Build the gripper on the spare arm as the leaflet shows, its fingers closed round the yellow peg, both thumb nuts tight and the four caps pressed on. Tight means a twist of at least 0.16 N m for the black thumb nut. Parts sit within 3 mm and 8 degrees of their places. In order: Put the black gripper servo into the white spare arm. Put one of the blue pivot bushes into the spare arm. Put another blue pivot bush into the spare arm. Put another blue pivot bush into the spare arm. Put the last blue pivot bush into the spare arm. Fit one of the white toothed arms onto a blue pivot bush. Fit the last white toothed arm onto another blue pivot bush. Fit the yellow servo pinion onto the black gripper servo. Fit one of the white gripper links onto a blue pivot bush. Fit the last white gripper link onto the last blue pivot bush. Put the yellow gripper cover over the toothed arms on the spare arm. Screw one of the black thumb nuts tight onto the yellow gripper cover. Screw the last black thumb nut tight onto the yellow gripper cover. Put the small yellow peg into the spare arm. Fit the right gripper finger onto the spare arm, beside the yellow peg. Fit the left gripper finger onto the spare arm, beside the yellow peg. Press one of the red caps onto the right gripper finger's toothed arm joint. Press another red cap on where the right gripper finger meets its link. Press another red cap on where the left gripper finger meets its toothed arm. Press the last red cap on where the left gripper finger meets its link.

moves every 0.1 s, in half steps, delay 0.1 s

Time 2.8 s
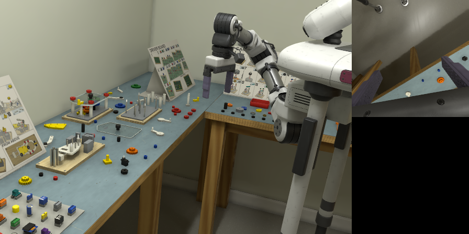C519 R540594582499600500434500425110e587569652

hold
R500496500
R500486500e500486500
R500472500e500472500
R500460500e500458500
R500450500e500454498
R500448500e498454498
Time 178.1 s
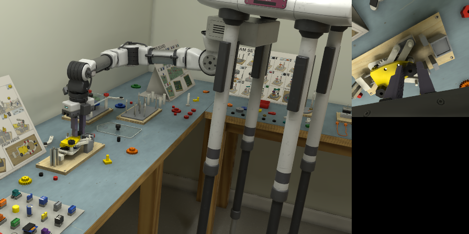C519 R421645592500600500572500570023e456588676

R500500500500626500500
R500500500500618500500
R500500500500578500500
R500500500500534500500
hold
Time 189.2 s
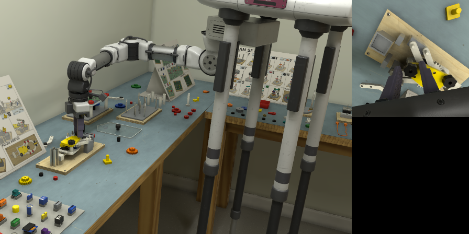C519 R421645592499600500548500412031e456581676

hold
hold
hold
hold
R500500500500508500500
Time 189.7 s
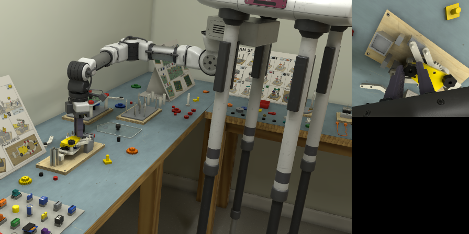C519 R421645592499600500548500412023e456581676

R500500500500548500500
R500500500500592500500e500508500
R500500500500618500500
R500500500500624500500
R500500500500626500500
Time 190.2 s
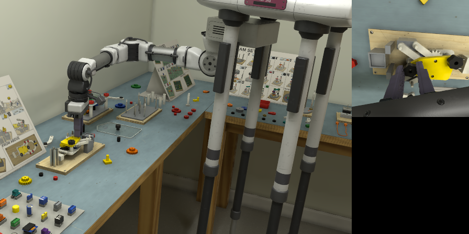C519 R421645592499600500476500403023e456582676

R500500500500626500500
R500500500500626500500e502508502
R500500500500626500500
R500500500500626500500
R500500500500624500500
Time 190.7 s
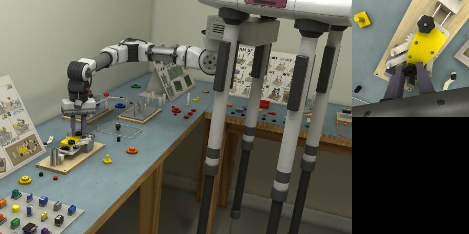C519 R421645592499600500403499477023e456583676

R500500500500624500500
R500500500502626500500e499510496
R500500500502626500500
R500500500502626500500
R500500500500626500500
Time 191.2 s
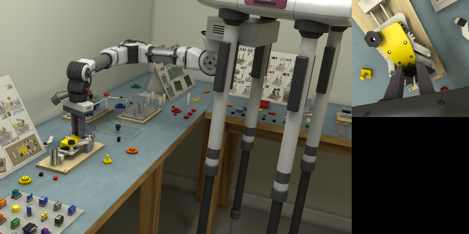C519 R421645592500600500434499575023e456584675

R500500500502626500500
R500500500502624500500
R500500500502624500500e500512498
R500500500502626500500
R500500500502626500500
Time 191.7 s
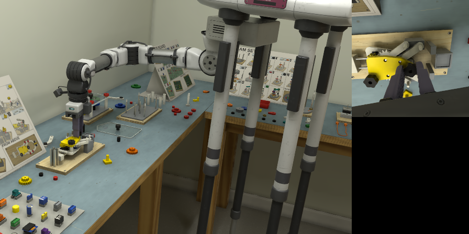C519 R421646592500600500536500593023e456586675

R500500500502626500500
R500500500502624500500
R500500500500624500500
R500500500500618500500e502516500
R500500500500578500500
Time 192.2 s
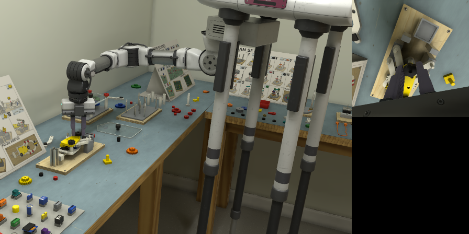C519 R421646593500600500599500513023e456589676

R500500500500532500500
R500500500500506500500
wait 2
R500500500500500500510
R500500500500500500508
hold
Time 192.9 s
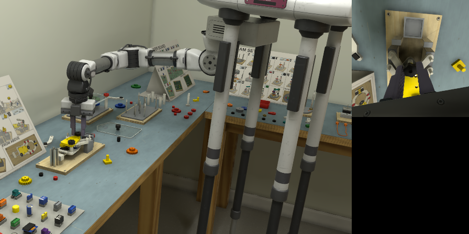C519 R421646593500600500600500498023e456589676

hold
hold
hold
R500500500500474500500
R500500500500428500500
R500500498500390500500
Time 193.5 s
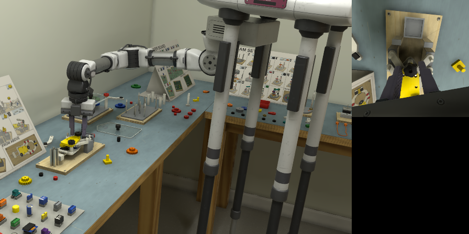C519 R421646593500600500600500510031e456589676

R500498498500376500500
R500500500500374500500
R500500500500374500500
R500500500500374500500
R500498500500376500500
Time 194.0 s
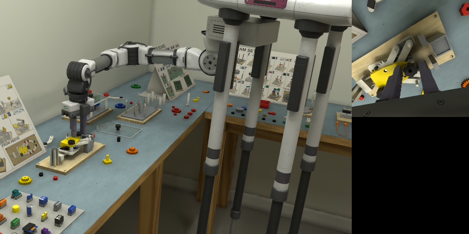C519 R421646592500600501539500592031e456585675

R500500500500376500500e500500500
R500500500500374500500
R502500500500374500500
R500500500500374500500
R500500500500374500500
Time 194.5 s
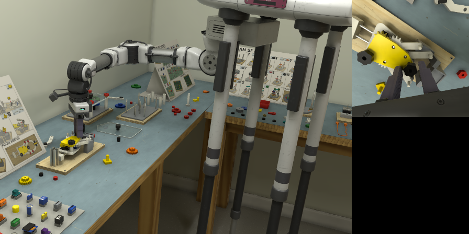C519 R421645592499600501437499577031e456584676

R500500500500374500500
R500500500500376500500
R500500500500376500500
R500500500500374500500e500502500
R500500502500374498500
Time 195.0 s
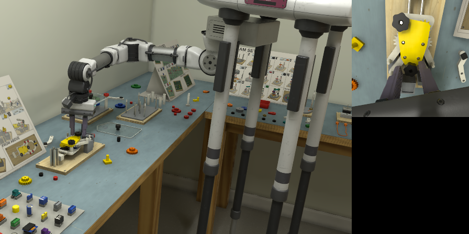C519 R421645592498600500402498480031e456582676

R500500502500374498500
R500500500500376500500
R500500500500374500500
R500500500500374500500
R500500500500374498500
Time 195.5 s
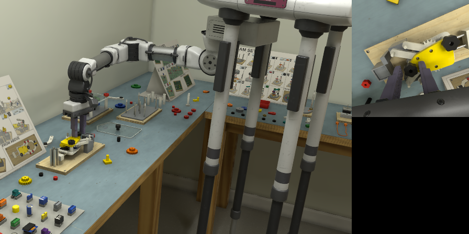C519 R421645593499600500473499404031e456581676

R500500500500376498500
R500500500500402500500e500502500
R500500500500446500500
hold
hold
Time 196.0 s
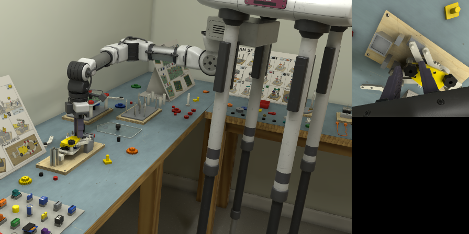C519 R421646593500600500549500413031e456581676

hold
R500500500500502500469
hold
hold
hold
hold
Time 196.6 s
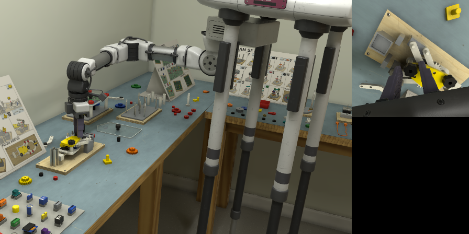C519 R421645592500600500548500412024e456581676

hold
R500500500500508500500
R500500500500548500500
R500500500500594500500
R500500500500620500500
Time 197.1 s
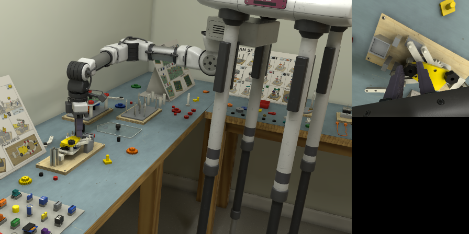C519 R421645592500600500519500402023e456581676

R500500500500626502500e500508500
R500500500500628502500
R500500500500628500500
R500500500500628500500
R500500500500628500500
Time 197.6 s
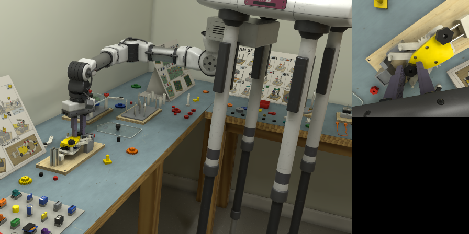C519 R421645592499600500421499439023e456582676

R500500500500626500500e502508502
R500500500500626500500
R500500500500628500500
R500500500500628500500
R500500500500628500500
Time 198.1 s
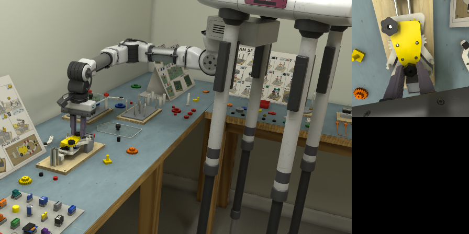C519 R421646592499600500410499543023e456583676

R500500500500626500500e499510496
R500500500500626500500
R500500500500628500500
R500500500500628500500
R500500500500624500500
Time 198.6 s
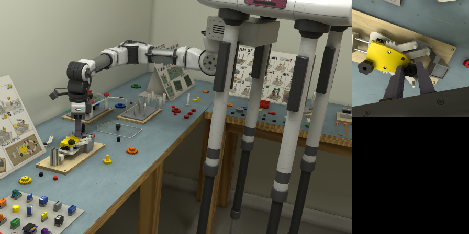C519 R421646592499600501498499600023e456585675

R500500500500608500500e500514498
R500500500500586500500
R500500500500564500500
R500500500500544500500
R500500500500524500500
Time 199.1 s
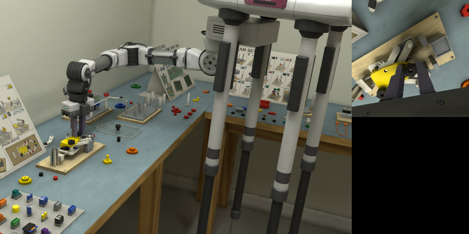C519 R421646593500600500562500578023e456587676

hold
hold
R500500500500502500510
R500500500500502500508
hold
hold
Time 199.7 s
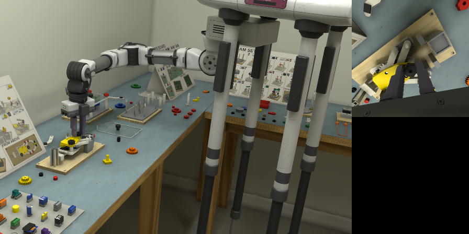C519 R421646593500600500566500575033e456587676

R500496498
R502476498
R511456494500502500500
R542456476500512500500
R577470457500522500500
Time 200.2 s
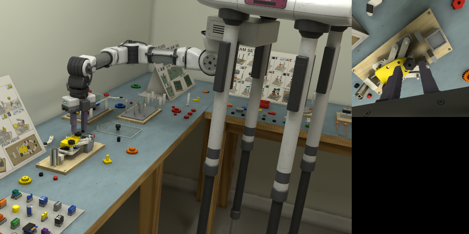C519 R424639591500600500568500573031e456584675

R602496442500528500500
R609516437500532498500
R598536443500528498500
R579546453500524498500
R551548470500516500500
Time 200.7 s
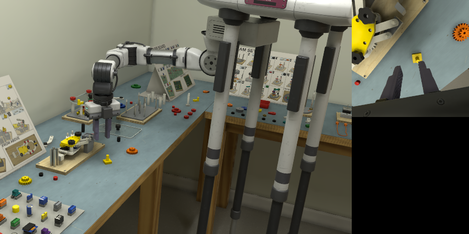C519 R448644577500600500584500555031e454587667

R530544486
R511526494498502500500
R502510498
hold
hold
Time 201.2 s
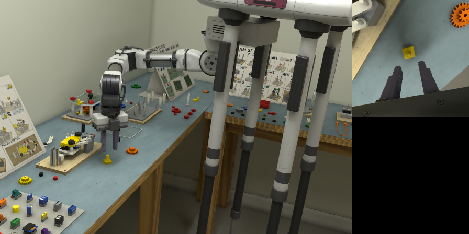C519 R452650575500600500586500552031e454590665

hold
R497514505500500500492e503514505
R494526511
R493534515
R491534514
R494530509
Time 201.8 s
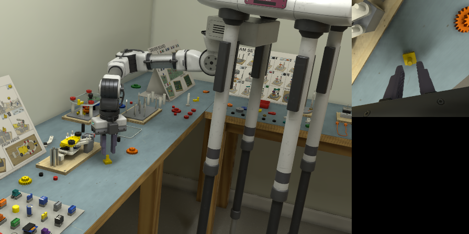C519 R451655577500600500586500552023e455593667

R497526504
R500518500
R500512500
hold
hold
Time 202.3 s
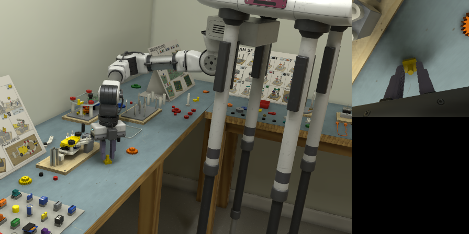C519 R450660578500600500586500552023e455595668

hold
R500500500500500498477
hold
hold
hold
hold
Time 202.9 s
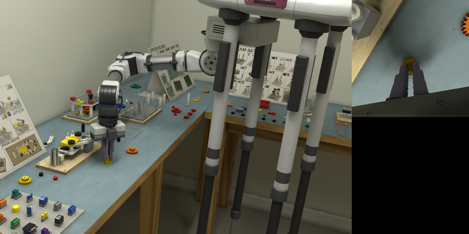C519 R450660578501600500586499552009e455595668

hold
R500488500
R500466500
R492438509500494502500
R483416523500486500500
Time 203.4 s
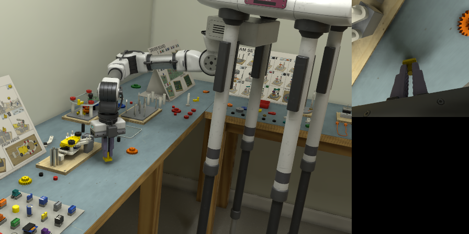C519 R450653578500600500585500553009e455592668

R467410542500474500500
R452416561500460500500
R439436577500448500500
R432456588500442500500e525480567
R432480588500442500500e526494561
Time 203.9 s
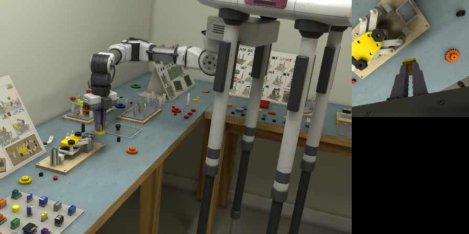C519 R438635594500600500561500579009e458582682

R435498584500446502500
R451522567502456502500
R469544542502472502500
R486554519500486500500
R494552507
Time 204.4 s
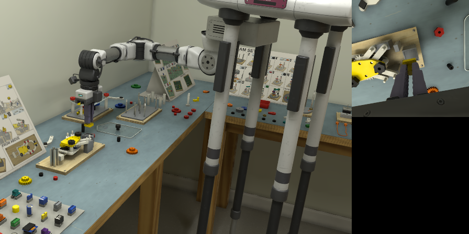C519 R427641608500600500532500595009e463585691

R500536502
R500518500
hold
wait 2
R500502500
R500506500
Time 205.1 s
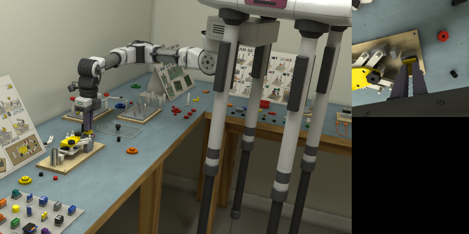C519 R426646609500600500532500595009e463587691

R500508500502498502500
R500508500
R500508500
R500510500
R500510500
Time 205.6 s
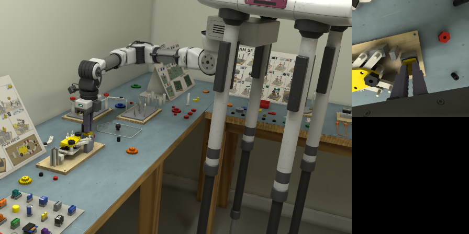C519 R426648609499600501531500595009e463588691

hold
hold
R500502500500500500517
hold
hold
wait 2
